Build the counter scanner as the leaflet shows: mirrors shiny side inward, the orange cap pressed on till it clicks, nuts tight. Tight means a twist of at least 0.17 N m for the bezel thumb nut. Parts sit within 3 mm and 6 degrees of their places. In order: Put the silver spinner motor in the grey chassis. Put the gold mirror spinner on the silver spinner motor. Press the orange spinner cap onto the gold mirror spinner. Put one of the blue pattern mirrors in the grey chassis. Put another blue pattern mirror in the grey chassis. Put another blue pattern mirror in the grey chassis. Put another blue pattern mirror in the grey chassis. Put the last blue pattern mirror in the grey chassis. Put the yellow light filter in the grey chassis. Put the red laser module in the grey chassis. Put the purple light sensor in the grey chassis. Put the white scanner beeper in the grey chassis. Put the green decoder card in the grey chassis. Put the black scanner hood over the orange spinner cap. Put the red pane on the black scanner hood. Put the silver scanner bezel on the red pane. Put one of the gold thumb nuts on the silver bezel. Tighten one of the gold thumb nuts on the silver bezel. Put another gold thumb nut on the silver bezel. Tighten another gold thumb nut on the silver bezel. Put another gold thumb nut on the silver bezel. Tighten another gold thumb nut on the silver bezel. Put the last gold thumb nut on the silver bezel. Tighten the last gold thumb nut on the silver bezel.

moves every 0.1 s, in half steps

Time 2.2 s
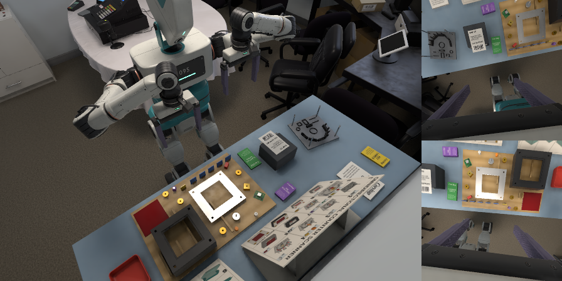C551 R463669392500600500415500448128e397635383 L520660447500600500415500448128e568627493

hold
R500494500 L500494500
R500480500e500482500 L500482500e500482500
R500464500e500464500 L500464500e500464500
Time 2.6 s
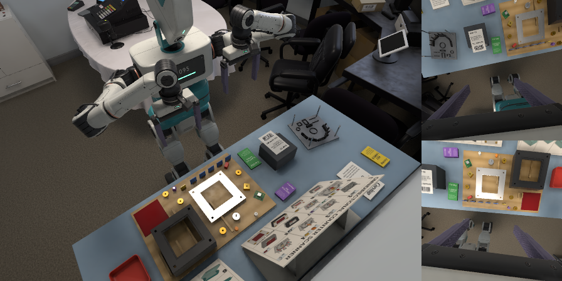C551 R463665392500600500415500448128e397633383 L520657447500600500415500448128e568625493

R500454500e500454500 L500452500e500454500
R500450500e501452502 L500448500e497454499
R500456500e501458502 L500456500e499458498
R500462500e500462500 L500462500e500462500
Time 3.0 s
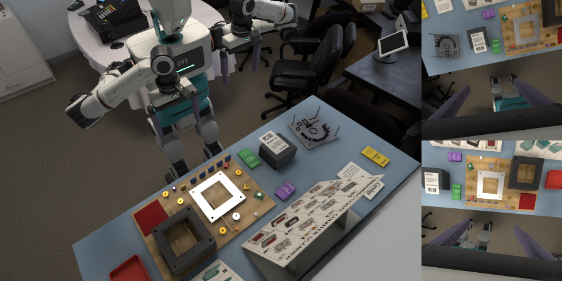C551 R463655392500600500415500448128e397623383 L520646447500600500415500448128e567615493

R500470500e499466498 L500470500e503464501
R500482500e497478499 L500484500e503476503
R500496500
hold
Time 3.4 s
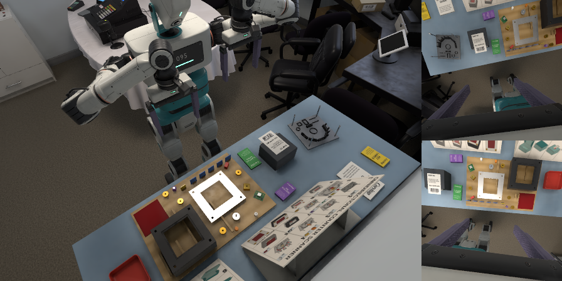C551 R463652392500600500415500448128e397618383 L520644447500600500415500448128e568610494

hold
hold
hold
B500500496
B500500488
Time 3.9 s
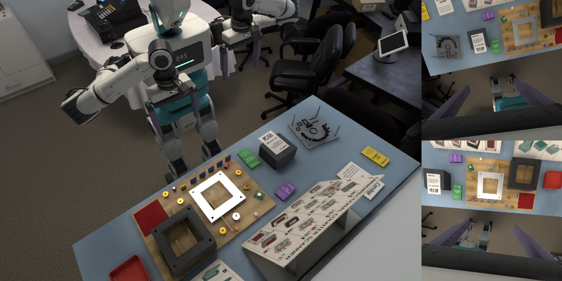C551 R463652392500600500414500448128e396618383 L520643447500600500415500448128e568610493

B500500478
L497500499 B500500468
B500500458
R497500499 B500500450
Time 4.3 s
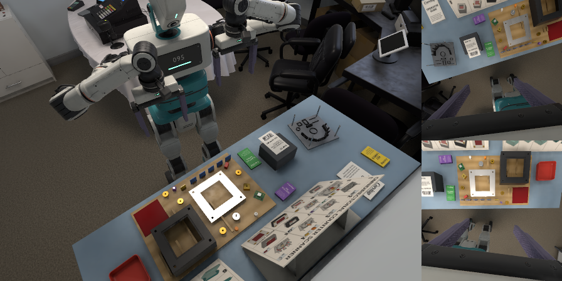C551 R451652390500600500409500458128e386618388 L513643438500600500409500458128e567610481

B500500442
R498500501 B500500436
B500500430
B500500426
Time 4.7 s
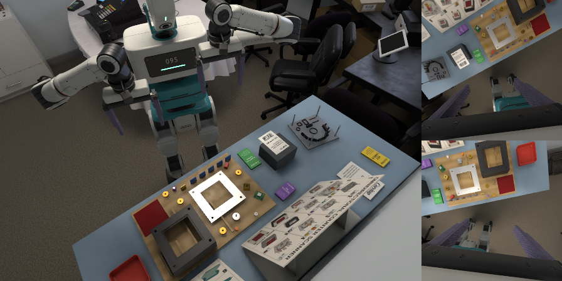C551 R428652391500600500403500477128e365618402 L499643425500600500403500477128e561610458

L497500499 B500500423
B500500422
B500500421
B500500422
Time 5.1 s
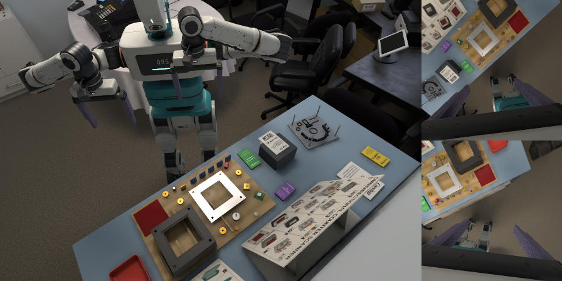C551 R402652398500600500400500501128e344618423 L480644414500600500400500501128e547610431

B500500424
B500500427
B500500432
B500500438
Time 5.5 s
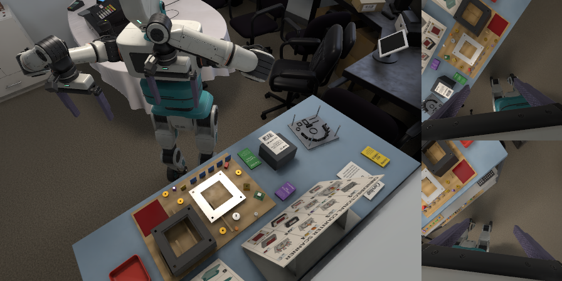C551 R381652409500600500403500523128e329618447 L460643408500600500403500523128e529610410

B500500445
L502500499 B500500453
B500500461
B500500471
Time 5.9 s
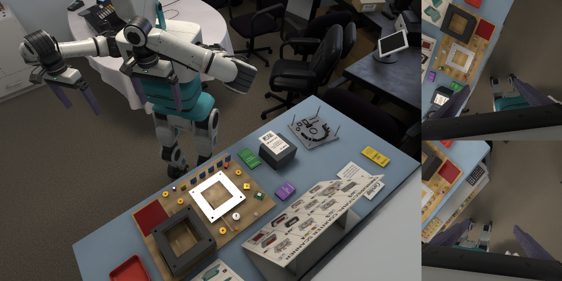C551 R369652418500600500407500536128e322618465 L447643407500600500407500536128e515610398

L503500501 B500500481
R502500499 B500500491
B502500503
L502500499 B506500519
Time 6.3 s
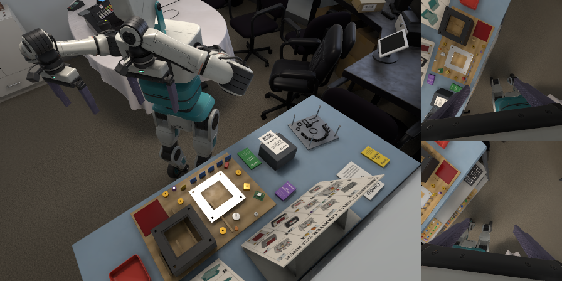C551 R368652419500600500407500537128e321618468 L446643407500600500407500537128e512610396

R501500497 L501500497 B511500536
R502500495 L503500497 B516501550
B519501560
B521501566
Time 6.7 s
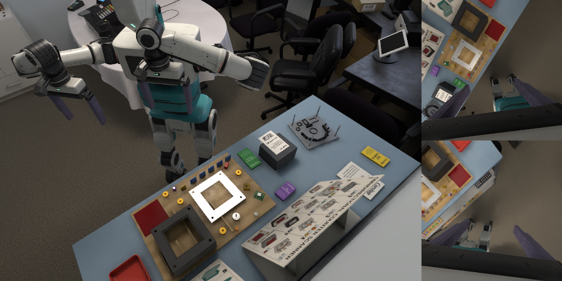C551 R380652401500600500402500522128e325618445 L459643401500600500402500522128e524610400

R502500499 B521501567
B520501563
B518501555
B514501543
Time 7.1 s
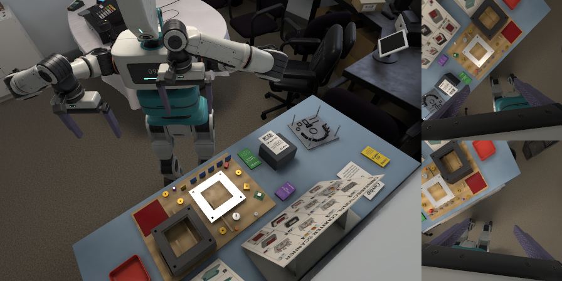C551 R396652384500600500400500505128e336618415 L473643398500600500400500505128e539610409

R499500503 B509501528
R497500503
L496500502
hold
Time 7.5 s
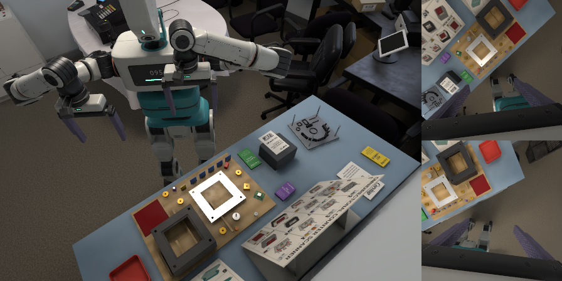C551 R400652380500600500400500500128e339618408 L477643397500600500400500500128e543610412

R498500501
hold
L502500499
hold
hold
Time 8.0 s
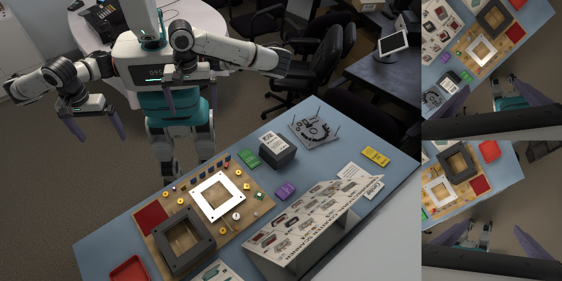C551 R400652380500600500400500500128e339618408 L477643397500600500400500500128e543610412

R484502509e482494514 L507514486500496500460e509500507
R465506519e461488532 L516532471500490500460e520498516
R440510532e439482556 L525552452500482500460e527498523
R423512544e426480577 L534568436500476500460e529502522
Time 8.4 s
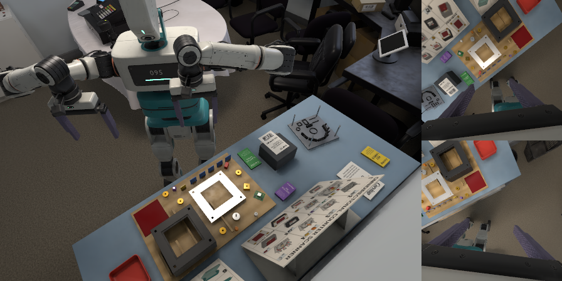C551 R390654385500600500400500501128e331616415 L482652389500600501400500490090e546610415

R413514550e423486589 L538578425498472501460e525518513
R411514551e429498593 L541582422498470501460e520534500
R413514550e438516585 L543584421498470501464e513540495
R419512545501502502500e449528574 L542584419498470501500
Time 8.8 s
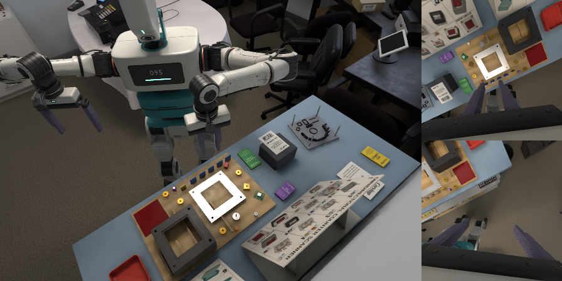C551 R371657396501600499400501501128e315616435 L491670372500600501405500469040e550616415

R437510535 L542586419497470499500
R457506522 L542586419499470498500
R481502510 L544586418498470501500
R494500502 L542586419498470501500
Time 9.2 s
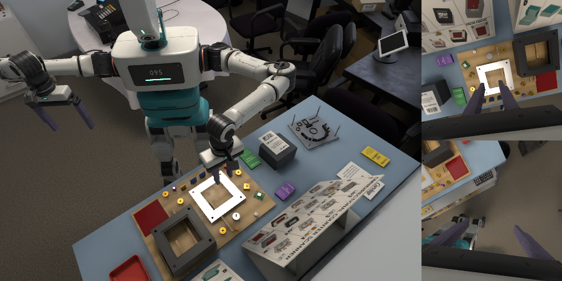C551 R364658401500600500400500501128e309621443 L500689355499600501415500448040e550625412

R500500500 L541586422497468499500
L538590425497470499500
L530594437497476499500
L524594453497484499500
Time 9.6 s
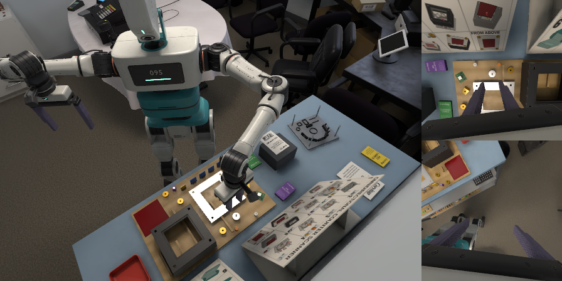C551 R363658401500600500400500501128e309621443 L507706342500600501426501433040e544634406

L514576472497492499500
L503550488
L498524494
L497508499498500501500
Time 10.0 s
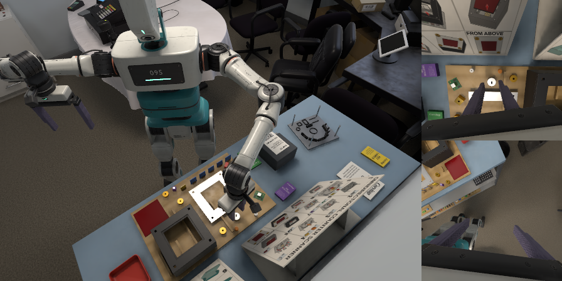C551 R364658401500600500400500501128e309621443 L509718338500600500428501430040e542640404

hold
L500500500
L500504500
L500522500
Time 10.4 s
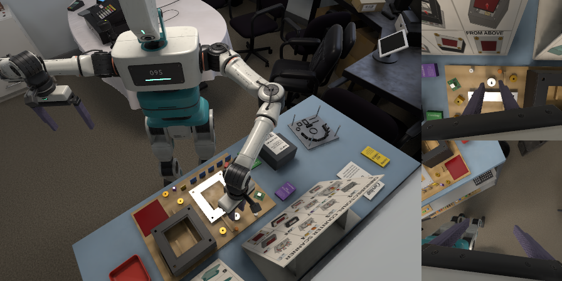C551 R364658401500600500400500501128e309621443 L509719338500600500428500430040e542640405

L500540500
L500544500
L500536500
L500520500
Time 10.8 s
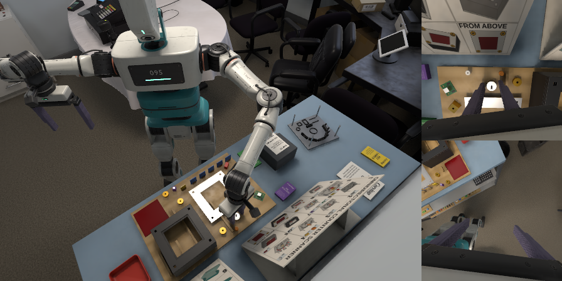C551 R364658401500600500400500501128e309621443 L509728338500600500428500430040e541644404

hold
hold
hold
L500500500500500500477
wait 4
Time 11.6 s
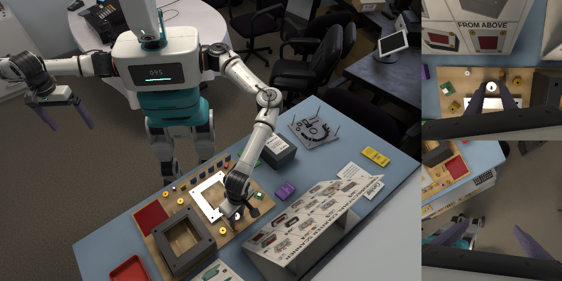C551 R364658401500600500400500501128e309621443 L509728338500600500428500430036e541644404

hold
hold
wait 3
L500490500500496500500
L501474502500490500500
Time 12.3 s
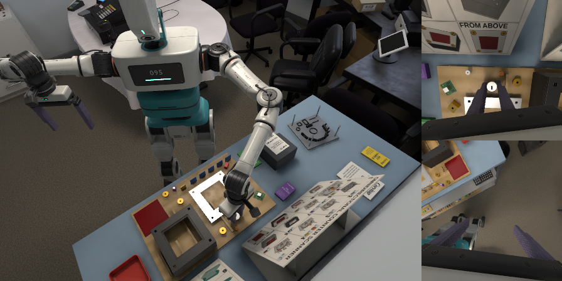C551 R364658401500600500400500501128e309621443 L509726338500600500430500429028e541644404

L506448504500480500500
L511420511500464500500
L528410530500450500500
L548420551501444502500
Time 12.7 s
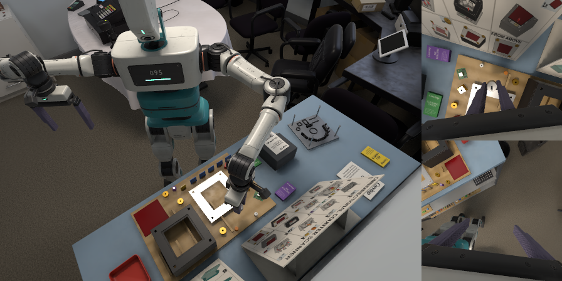C551 R363658401500600500400500501128e309621443 L514710343500600499454499411028e547637408

L569446571501444502500
L582476585503446501500
L587494591503448501500
L589500593503450501500
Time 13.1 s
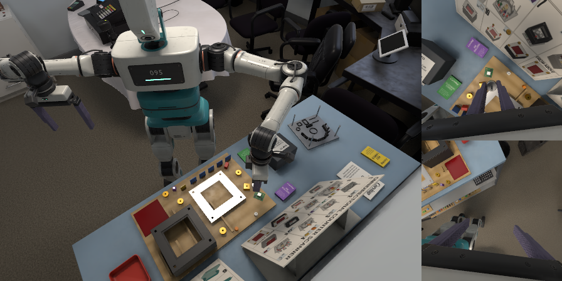C551 R364658401500600500400500501128e309621443 L529704358500600499488499401028e564634426

L589502593502452499500
L589502593502452499500
L589500593503450501500
L589500593503450501500
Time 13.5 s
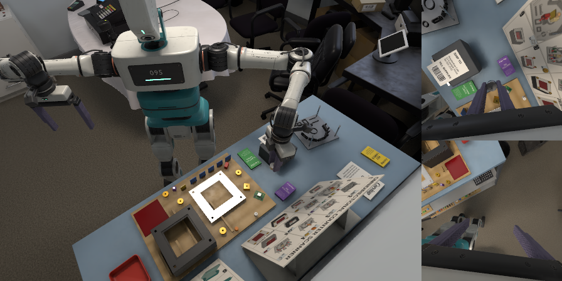C551 R364658401500600500400500501128e309621443 L551704381499600499530499405028e575637450

L589502593502452499500
L589502593502452499500
L588500591502452499500
L588500591502452499500e493522596
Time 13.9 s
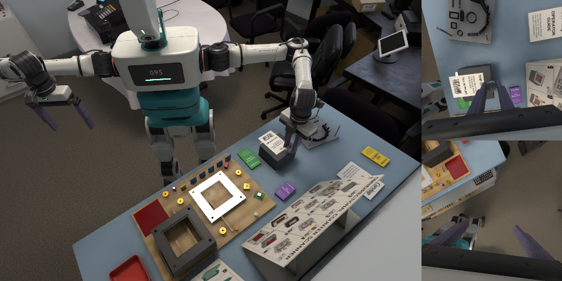C551 R364658401500600500400500501128e309621443 L570705401500600499563500422028e578641474

L587500591502452499500e487528588
L588500591502450499500
L588500591502450499500
L589502593502452499500
